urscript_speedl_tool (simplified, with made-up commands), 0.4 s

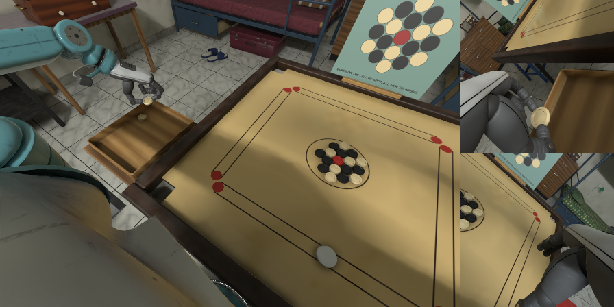R 398 272 51, 0 100 0, 67 0 74, 96, tips 15 -12 123, 21 106 124, 4 106 125. L -261 390 489, 0 100 0, -91 0 -41, 14, tips 17 -26 107, 18 -66 107, 6 -44 65. Camera 1143, 0 81 59, 100 0 0

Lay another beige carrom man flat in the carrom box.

right: speedl(in_tool([0.000, 0.000, 0.000, 0.00, 0.00, 0.00]), a=5)
right: rq_move(0)
right: set_thumb([0.000, 0.000, 0.000])
right: set_index([0.000, 0.000, 0.000])
right: set_middle([0.000, 0.000, 0.000])
left: speedl(in_tool([-0.041, 0.038, 0.129, 0.00, 0.00, 0.00]), a=5)
left: rq_move(255)
left: set_thumb([0.000, 0.000, 0.000])
left: set_index([0.000, 0.000, 0.000])
left: set_middle([0.000, 0.000, 0.000])
